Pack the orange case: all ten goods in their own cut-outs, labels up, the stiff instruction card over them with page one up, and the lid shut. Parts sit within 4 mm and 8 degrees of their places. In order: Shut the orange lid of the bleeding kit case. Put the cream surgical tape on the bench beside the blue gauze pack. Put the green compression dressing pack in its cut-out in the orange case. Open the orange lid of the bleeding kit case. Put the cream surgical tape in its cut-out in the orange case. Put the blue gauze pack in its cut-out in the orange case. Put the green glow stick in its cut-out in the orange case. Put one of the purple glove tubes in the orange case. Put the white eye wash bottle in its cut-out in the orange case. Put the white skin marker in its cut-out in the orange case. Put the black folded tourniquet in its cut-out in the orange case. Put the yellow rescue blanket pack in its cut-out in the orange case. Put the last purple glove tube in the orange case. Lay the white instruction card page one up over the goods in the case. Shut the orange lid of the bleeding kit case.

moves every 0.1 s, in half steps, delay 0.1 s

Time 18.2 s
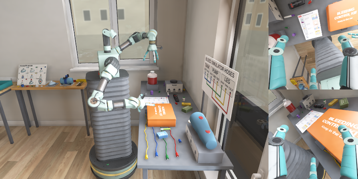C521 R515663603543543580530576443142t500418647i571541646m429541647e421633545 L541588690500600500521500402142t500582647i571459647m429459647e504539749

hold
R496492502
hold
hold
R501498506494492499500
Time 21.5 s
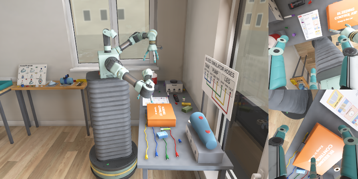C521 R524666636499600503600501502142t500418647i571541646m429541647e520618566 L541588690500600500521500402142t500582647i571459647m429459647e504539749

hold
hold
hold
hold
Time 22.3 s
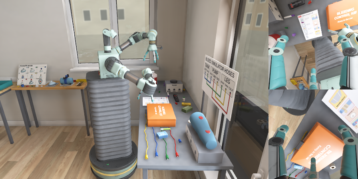C521 R524666636500600499600500504142t500418647i571541646m429541647e522616567 L541588689500600500520500402142t500582647i571459647m429459647e505539748

B500488463
B501484451
B501480440
B500476432
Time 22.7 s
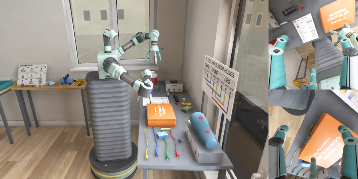C521 R521666618500600499600500491142t500418647i571541646m429541647e510616549 L545588667500600500507500400142t500582647i571459647m429459647e517539731

B500474426
B500474422
B500474420
B499473422
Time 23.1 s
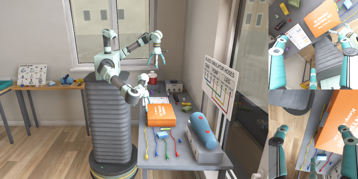C521 R510667588500600500595500469142t500418647i571541646m429541647e484616524 L544588631500600500485500401142t500582647i571459647m429459647e531539700

B500474425
B500477431
B500480440
B500483451
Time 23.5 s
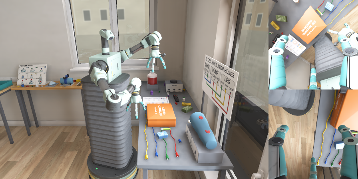C521 R492667562500600500586500449142t500418647i571541646m429541647e456616506 L535588596500600501464501407142t500582647i571459647m429459647e537539669

B500487462
B500492475
B500496488
B502498492
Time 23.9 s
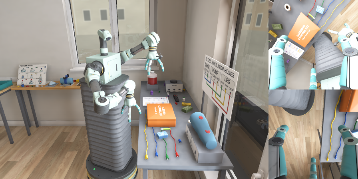C521 R486666555500600500583500444142t500418647i571541646m429541647e444616501 L531588587500600501458501409142t500582647i571459647m429459647e538539657

B504496484
B507493470
B509489457
B512485446
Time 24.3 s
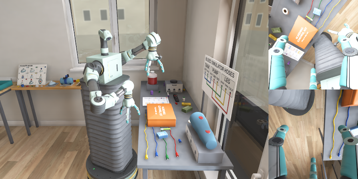C521 R482666549499600499578500438142t500418647i571541646m429541647e435616497 L529588577500600500451500413142t500582647i571459647m429459647e540539645

B514482436
B515481429
B515479424
B516478421
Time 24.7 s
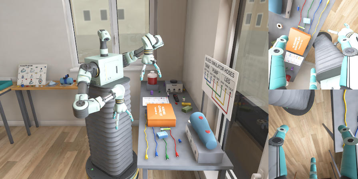C521 R462667527500600500562500421142t500418647i571541646m429541647e409616489 L515588544500600500432500426142t500582647i571459647m429459647e542539613

B516479421
B516480423
B515480428
B514482435
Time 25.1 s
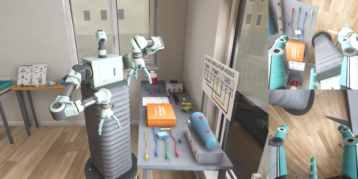C521 R440667512500600500543500410142t500418647i571541646m429541647e379616486 L495588517500600501418500443142t500582647i571459647m429459647e536539578

B512485444
B509488455
B507491467
B504495481
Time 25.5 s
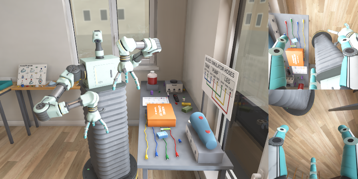C521 R427667506500600500533500406142t500418647i571541646m429541647e361616488 L482588504500600501412501452142t500582647i571459647m429459647e529539557

hold
hold
hold
hold
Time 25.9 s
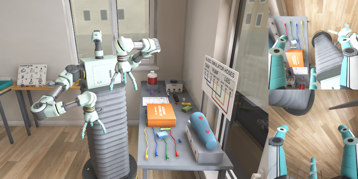C521 R426666506500600500532500405142t500418647i571541646m429541647e359616488 L481588504500600500412500453142t500582647i571459647m429459647e528539556

hold
L519506510t500497500i498501500m502501500
L544516525t500489500i490506500m510506500
L574536542500498500500t500488500i490506500m510506500
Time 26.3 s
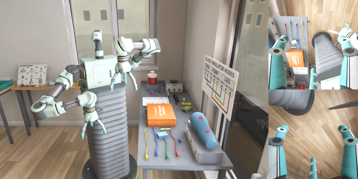C521 R425667505500600500532500405142t500418647i571541646m429541647e359616488 L483589505500600500412500453140t500578647i568461647m432461647e530540557

L591554554t500490500i490506500m510506500
L602568562500496500500t500493500i491505500m509505500
L603574566t500494500i490506500m510505500
L603576566t500495500i490505500m510505500
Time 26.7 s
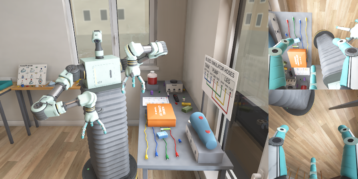C521 R426666506500600500532500405142t500418647i571541646m429541647e359616488 L499600514500600500412500452112t500566647i555468647m445468647e545547567

L604576564500498500500t500494500i491505500m509506500
L606574564t500493500i490506500m510506500
L608572564500496500500t500492500i490506500m510506500
L610572565t500492500i491506500m509505500
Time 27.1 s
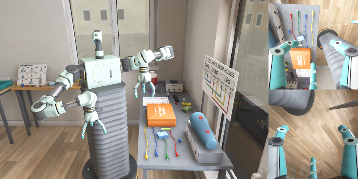C521 R426666506500600500532500405142t500418647i571541646m429541647e359616488 L516612524500600500413500451089t500558647i543475647m457475647e558556581

L609570567t500492500i496502500m504502500
L608570564500498500500t500492500i497502500m504502500
L605568566t500492500
L604570564500498498500t500498499i494503499m506503499
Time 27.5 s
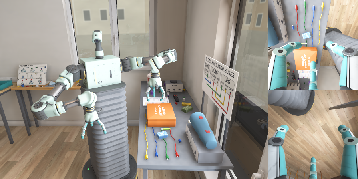C521 R426666506500600500532500405142t500418647i571541646m429541647e359616488 L535625535500600500414500450075t500548647i538478647m462478647e567564598

L603570566500498498500t500488498i482510496m517510496
L605572566500496498500t500497499i496502499m503502499
L605572566t500498501i504498501m495498501
L607574566t500502501
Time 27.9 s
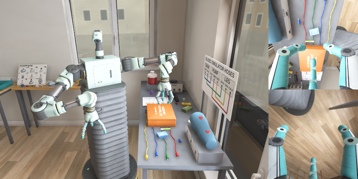C521 R426666506500600500532500405142t500418647i571541646m429541647e359616488 L555639547500600500415500448064t500543646i533481646m467481646e571572613

L607576566500498500500
L605576566
L606574564500498498500
L604574562500498498500
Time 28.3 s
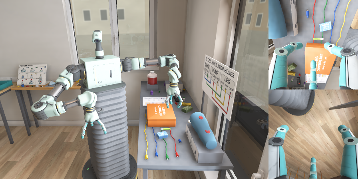C521 R426666506500600500532500405142t500418647i571541646m429541647e359616488 L573652557500600500415500447069t500543647i537479647m463479647e572579626

L604574562
L604574564500498498500
L603572566
L605572568498496498500
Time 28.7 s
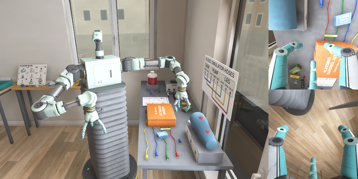C521 R426666506500600500532500405142t500418647i571541646m429541647e359616488 L588663567500600501416500446069t500543647i537479647m463479647e571584632

L607570566
R498498502 L606568564
L600564561
L583554550500498498500
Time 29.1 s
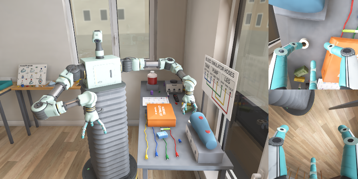C521 R426666506500600500532500405142t500418647i571541646m429541647e359616488 L606675577500600500416500445069t500543647i537479647m463479647e571588632

L562544537
L536526520
hold
hold
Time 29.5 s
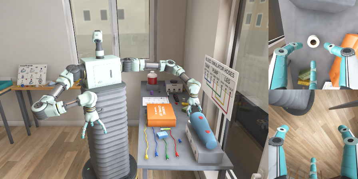C521 R426666506500600500532500405142t500418647i571541646m429541647e359616488 L614682582500600500417500444069t500543647i537479647m463479647e571591629

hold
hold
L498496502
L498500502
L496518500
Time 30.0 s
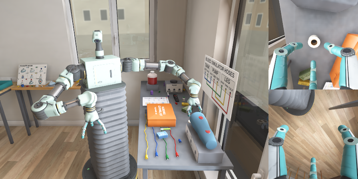C521 R426666506500600500532500405142t500418647i571541646m429541647e359616488 L615682582500600500417500444069t500543647i537479647m463479647e571592629

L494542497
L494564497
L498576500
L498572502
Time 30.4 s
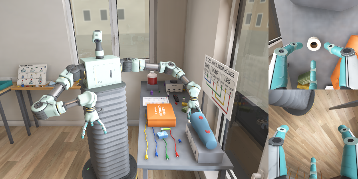C521 R426666506500600500532500405142t500418647i571541646m429541647e359616488 L614693582500600500417500445069t500543647i537479647m463479647e571596625

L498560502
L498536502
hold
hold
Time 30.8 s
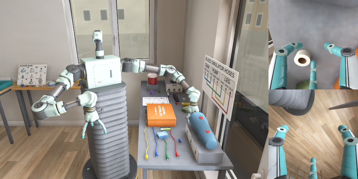C521 R426666506500600500532500405142t500418647i571541646m429541647e359616488 L614699582500600500417500444069t500543647i537479647m463479647e570601622

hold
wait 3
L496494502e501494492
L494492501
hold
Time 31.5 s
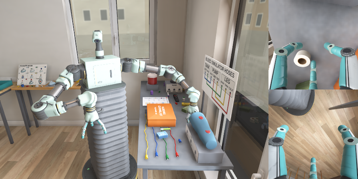C521 R426666506500600500532500405142t500418647i571541646m429541647e359616488 L614699582500600500417500445069t500543647i537479647m463479647e570601621

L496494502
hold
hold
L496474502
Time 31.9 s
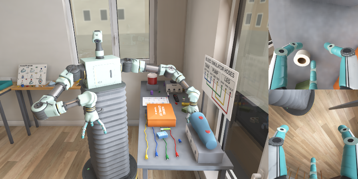C521 R426666506500600500532500405142t500418647i571541646m429541647e359616488 L614699582500600500417500444069t500543647i537479647m463479647e570600622

L496452504
L496424504500500500500
L496414502
L496416500
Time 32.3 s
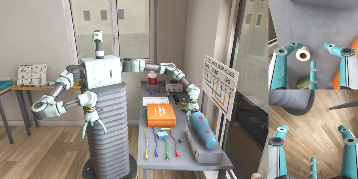C521 R426666506500600500532500405142t500418647i571541646m429541647e359616488 L614689582500600500417500445069t500543647i537479647m463479647e571595626

L496430500
L496454500
L498476502
hold
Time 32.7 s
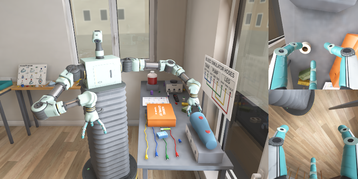C521 R426666506500600500532500405142t500418647i571541646m429541647e359616488 L614681582500600500417500445069t500543647i537479647m463479647e571590630

hold
hold
L503494506500508500500
L510494515500516500500
L521494525500526500500
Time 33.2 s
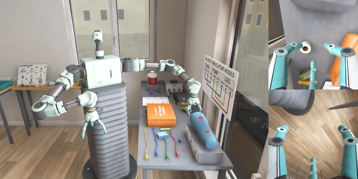C521 R426666506500600500532500405142t500418647i571541646m429541647e359616488 L614680583500600500416500446069t500543647i537479647m463479647e571590630

L527496531500534500500
L532496534500538500500
L532496534500538500500
L527496529500532500500
